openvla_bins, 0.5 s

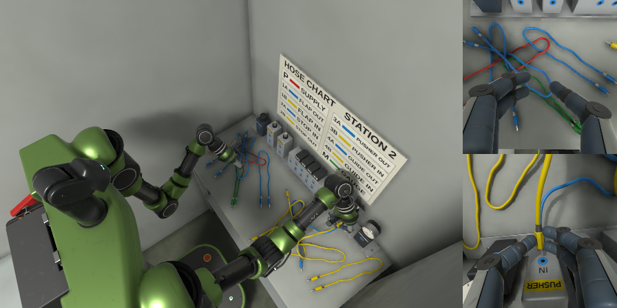R 428 277 1162, 10 52 85, -54 -69 49, 7, tips 0 -12 145, 12 12 146, -12 12 147. L 37 24 1320, 48 22 85, 48 74 -46, 25, tips 0 21 145, 12 -21 147, -12 -21 147. Base. Camera 1277, -10 -52 -85

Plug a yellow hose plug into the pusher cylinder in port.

134 123 130 129 130 124 0 128 128 128 128 128 128 128 128 128 128 128 128 128 128 128 50 128 128 128 128 128 128 128 128 128 128 128 128
